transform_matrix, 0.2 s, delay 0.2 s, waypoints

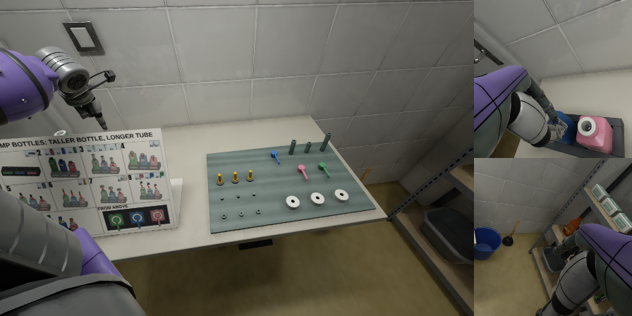R 438 -400 408, 0 0 -100, 100 0 0, 96, tips 15 -12 123, 21 106 124, 4 106 125, -13 107 122. L 269 697 206, 1 -1 -100, -14 -99 1, 2, tips 15 -36 124, 15 -61 125, 7 -45 63, -10 -44 55. Base. Head 37 46. Camera 133 49 558, 56 42 -72, 60 -80 0
right matrix: 0.000 1.000 0.000 0.438 1.000 0.000 0.001 -0.400 0.001 0.000 -1.000 0.408; gripper: 0.096; thumb: 0.015 -0.012 0.123; index: 0.021 0.106 0.124; middle: 0.004 0.106 0.125; ring: -0.013 0.107 0.122
left matrix: 0.991 -0.136 0.008 0.269 -0.136 -0.991 -0.013 0.697 0.010 0.012 -1.000 0.206; gripper: 0.002; thumb: 0.015 -0.036 0.124; index: 0.015 -0.061 0.125; middle: 0.007 -0.045 0.063; ring: -0.010 -0.044 0.055
base: 0.000 0.000 0.000
head: 0.648 0.797

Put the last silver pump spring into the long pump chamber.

right matrix: 0.000 1.000 0.000 0.439 1.000 0.000 0.000 -0.400 0.000 0.000 -1.000 0.408
left matrix: 1.000 -0.021 0.016 0.205 -0.021 -1.000 -0.013 0.776 0.016 0.012 -1.000 0.216; gripper: 0.001; thumb: 0.016 -0.042 0.122; index: 0.016 -0.055 0.123; ring: -0.010 -0.043 0.056
